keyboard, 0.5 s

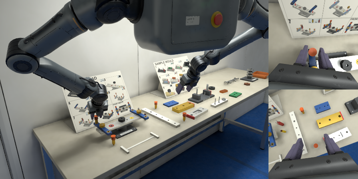R 281 423 1179, -24 85 47, 89 0 45, 66. L -218 500 1024, -23 81 54, 92 0 40, 34. Base. Camera 618, -1 33 94, 100 3 0

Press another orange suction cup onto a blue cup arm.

L> d38 r49 s39 k2 q14 l2 z7
